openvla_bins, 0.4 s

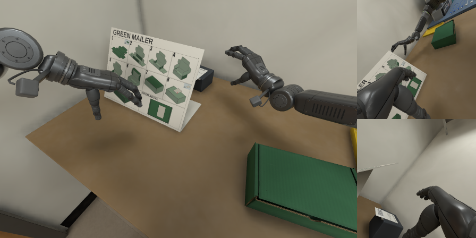R 202 -195 605, -44 -22 87, -24 -91 -35, 96, tips 15 -12 123, 21 106 124, 4 106 125, -12 107 122, -28 103 103. L -168 -28 445, 13 64 75, -93 34 -13, 96, tips 15 12 123, 21 -105 124, 4 -106 126, -13 -107 122, -28 -104 102. Base. Head 0 37. Camera 1261, 0 -69 -73

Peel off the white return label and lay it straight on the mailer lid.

127 128 127 128 128 128 255 128 128 128 128 128 128 128 128 128 128 128 128 128 128 128 127 128 128 128 128 128 255 128 128 128 128 128 128 128 128 128 128 128 128 128 128 128 155 176 141 128 128
